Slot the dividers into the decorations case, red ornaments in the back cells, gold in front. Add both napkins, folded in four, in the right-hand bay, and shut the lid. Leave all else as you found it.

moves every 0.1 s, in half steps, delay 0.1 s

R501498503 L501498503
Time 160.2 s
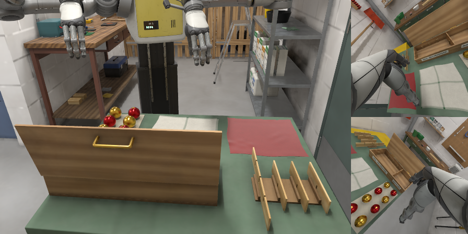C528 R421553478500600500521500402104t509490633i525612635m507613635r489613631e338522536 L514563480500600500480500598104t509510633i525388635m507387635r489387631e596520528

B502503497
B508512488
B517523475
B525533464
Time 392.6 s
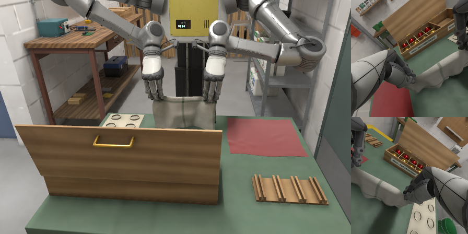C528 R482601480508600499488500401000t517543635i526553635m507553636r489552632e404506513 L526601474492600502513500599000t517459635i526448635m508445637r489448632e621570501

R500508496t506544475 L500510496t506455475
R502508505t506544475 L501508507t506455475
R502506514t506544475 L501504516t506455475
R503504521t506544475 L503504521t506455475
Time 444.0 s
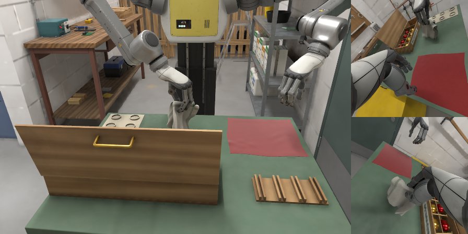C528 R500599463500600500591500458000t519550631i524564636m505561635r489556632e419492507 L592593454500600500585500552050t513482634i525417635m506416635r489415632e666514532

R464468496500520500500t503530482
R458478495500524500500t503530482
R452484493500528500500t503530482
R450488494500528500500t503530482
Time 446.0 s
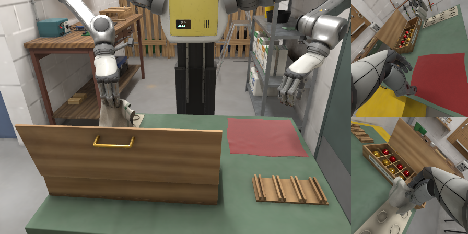C528 R447590451500600500511500401000t519550631i523564636m505561635r489556632e391492530 L592593454500600500585500552050t513482634i525417635m506416635r489415632e666514532

R437502483500530500500t504530482
R443500486500526500500t504530482m500488494
R456500490499520502500t504530482
R474498494497512501500t504530482
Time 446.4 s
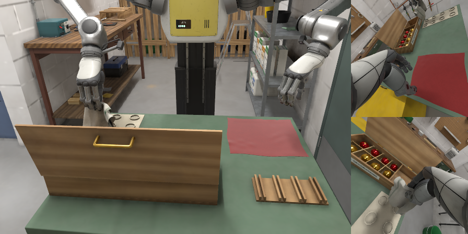C528 R434590447500600501490501400000t519550631i523564636m505561635r489556632e388494533 L592593454500600500585500552050t513482634i525417635m506416635r489415632e666515532

R490498497497506501500t504530482e505498494
Rt504530482e509494491
R501498503t504530482
Rt504530482
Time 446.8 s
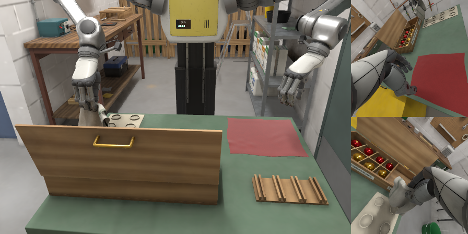C528 R432590446500600500488500401000t519550631i523564636m505561635r489556632e389493533 L592593454500600500585500552050t513482634i525417635m506416635r489415632e666514532

Rt504530482
Rt504530482
Rt504530482
R499498502500498500500t504530482
R501500498501492498500t504530482
R501500494500486496500t504530482
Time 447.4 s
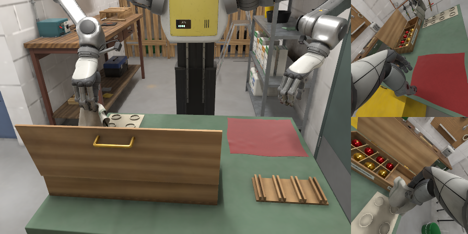C528 R432591446500600500490500401000t519550631i523564636m505561635r489556632e389493533 L592593454500600500585500552050t513482634i525417635m506416635r489415632e666514532

R501502489501478494500t504530482
R500504487500474491500t504530482
R501504485500472491500t504530482e501510494
R499506484500474491500t504530482e505510489
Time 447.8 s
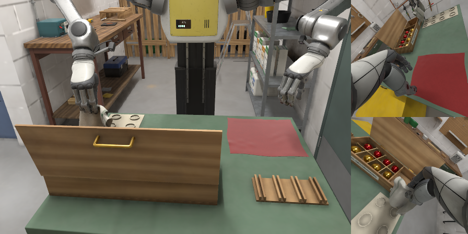C528 R433592443505600501508501400000t519550631i523564636m505561635r489556632e389494533 L592593454500600500585500552050t513482634i525417635m506416635r489415632e666514532

R501504480500476491500t504530482e514502480
R499504475501482494500t504530482e522498473
R499504466499488497500t504530482e527500467
R498506463498494499500t504530482e531502464
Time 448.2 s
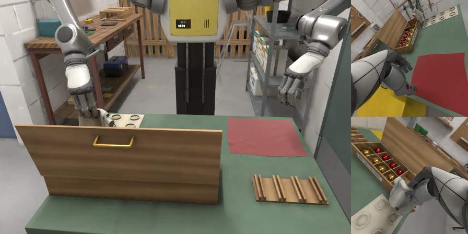C528 R433593437510600503522501402000t519550631i523564636m505560635r489556632e392494528 L592593454500600500585500552050t513482634i525417635m506416635r489415632e666514532

R497508461t504530482e532508462
R496510458500500500500t504530482e533512460
R496512458t504530482e535514459
R496512458t504530482e537514460
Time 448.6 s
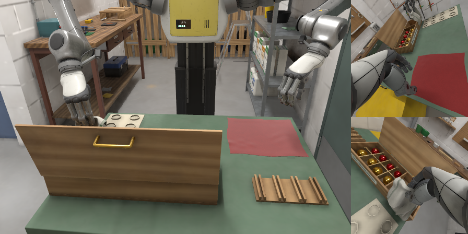C528 R432595428510599503523501403000t519550631i523564636m505560635r489556632e398495521 L592593454500600500585500552050t513482634i525417635m506416635r489415632e666514532

R495514460t504530482e536518462
R495514460t504530482e529528467
R494518462t504530482e517546473
R492522465t504530482e509558478
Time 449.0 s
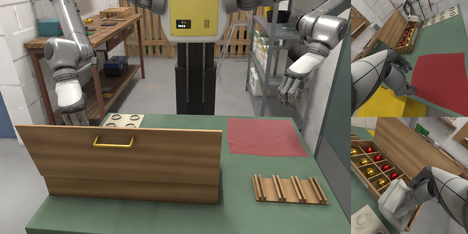C528 R432599420510599503523501403000t519550631i523564636m505560635r489556632e403498516 L592593454500600500585500552050t513482634i525417635m506416635r489415632e666514532

R493526468t504530482
R495526473t504530482
R498524481t504530482
R498514490t504530482
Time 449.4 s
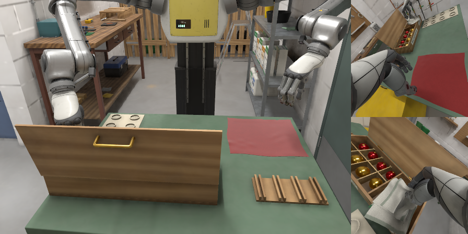C528 R430605413510599503523501403000t519550631i523564636m505560635r489556632e405510511 L592593454500600500585500552050t513482634i525417635m506416635r489415632e666514532

R499506497t504530482
Rt504530482
Rt504530482
Rt504530482
R500498504t504530482
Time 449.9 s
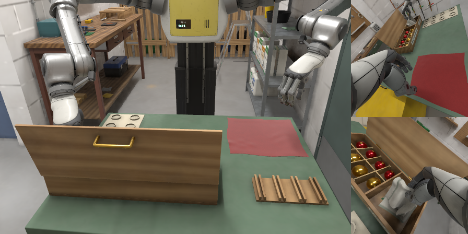C528 R430606412510599503523500403000t519550631i523564636m505560635r489556632e406511511 L592593454500600500585500552050t513482634i525417635m506416635r489415632e666514532

Rt504530482
Rt504530482
Rt504530482
Rt504530482
R501500507t504530482
R502504510t504530482
R502508514498500499500t504530482
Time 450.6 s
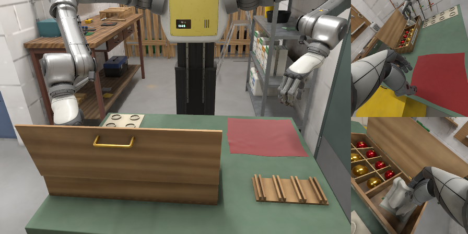C528 R431606413510599503523500403000t519550631i523564636m505560635r489556632e406511511 L592593454500600500585500552050t513482634i525417635m506416635r489415632e666514532

R501512516t504530482
R501516516t504530482
R502518514500502500500t504530482
R503520512500504500500t504530482e504512495
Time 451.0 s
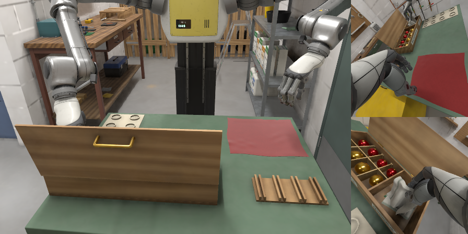C528 R431610415510599502522500402000t519550631i523564636m505560635r489556632e406511511 L592593454500600500585500552050t513482634i525417635m506416635r489415632e666514532

R503518508500504500500t504530482e502520496
R501518503500504500500t504530482e501526498
R499518493498506499500t504530482e505532494
R497520488498506499500t504530482e510538489
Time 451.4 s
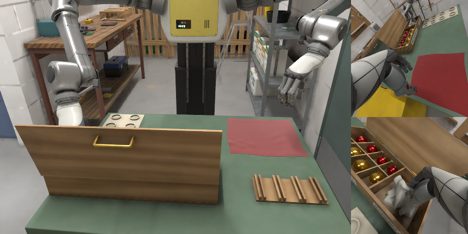C528 R431614414510599502519500402000t519550631i523564636m505560635r489556632e406515511 L592593454500600500585500552050t513482634i525417635m506416635r489415632e666514532

R499520484498506499500t504530482e512540488
R500522487500506500500t504530482e515536487
R499520488499506502500t504530482e516534490
R498520490499504502500t504530482e518528491
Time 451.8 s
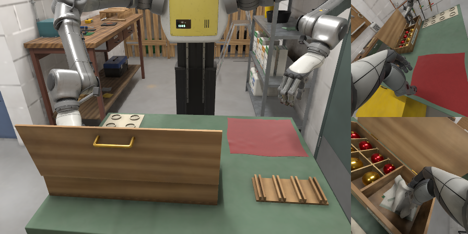C528 R430618411510599502515500401000t519550631i523564636m505560635r489556632e407520509 L592593454500600500585500552050t513482634i525417635m506416635r489415632e666514532

R497518492500504500500t504530482
R498514495t504530482
Rt504530482
R500500504t504530482
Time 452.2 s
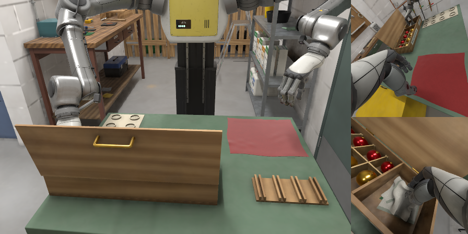C528 R430622408510599502513501401000t519550631i523564636m505560635r489556632e410525507 L592593454500600500585500552050t513482634i525417635m506416635r489415632e666514532

Rt504530482
R500498504t504530482
Rt504530482
Rt504530482
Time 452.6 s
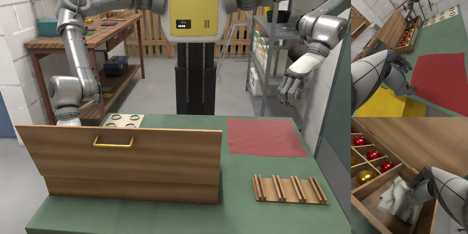C528 R430622408510599502513500401000t519550631i523564636m505560635r489556632e410525507 L592593454500600500585500552050t513482634i525417635m506416635r489415632e666514532

Rt504530482
Rt504530482
Rt502525486i498477490m501491495r500502500
R500498504t499504497i500492496m501502499r500510500
Rt496482503i502507499m501513500r500518501
R500496504t496475503i502512499m501516500r500514500
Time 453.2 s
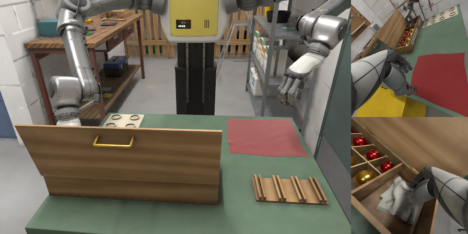C528 R430622408510599502513500401000t518548631i524564635m506564635r489565632e410525507 L592593454500600500585500552050t513482634i525417635m506416635r489415632e666514532

R501494507t495472503i502515500m501514500r500510499
R502494510t498486501i501509500m500506500r500506499
R502496510t499496500i500502500
R500494509
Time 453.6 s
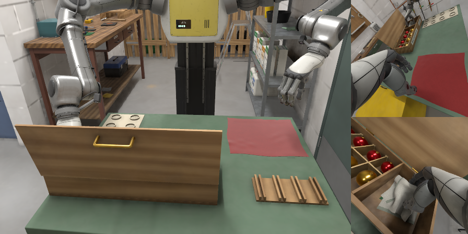C528 R430622409510599502513500401039t514523634i525578635m507577635r489576631e410524508 L592593454500600500585500552050t513482634i525417635m506416635r489415632e666514532

R500492509t500502500
R502492510
R502490510
R502488510
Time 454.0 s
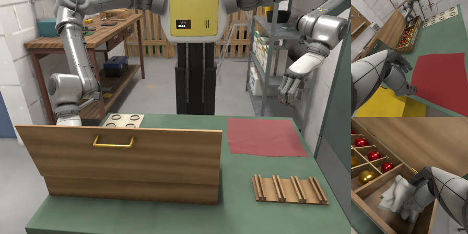C528 R430620410510599502513500401036t514525634i525577635m506577635r489577631e408523508 L592593454500600500585500552050t513482634i525417635m506416635r489415632e666514532

R500482509
R500478509
R503470508
R502462510
